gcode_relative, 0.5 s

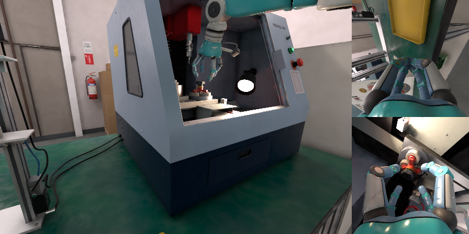R 614 -512 383, 41 -17 -90, 36 93 -2, 59, tips 0 -36 123, 38 0 123, 0 36 123, -37 0 123. L 264 168 53, 79 -4 -61, -47 -69 -56, 0, tips 0 5 122, 5 0 124, 0 -5 124, -4 0 124. Base. Head -34 14. Camera 154 -53 366, 80 -55 -25, -57 -82 0

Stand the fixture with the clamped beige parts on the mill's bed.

T1 G91 G1 X-91.5 Y9.2 Z8.9 A0.0 B0.0 C0.0 S59.7
T1 M100 (middle) 0.0 -0.2 1.1
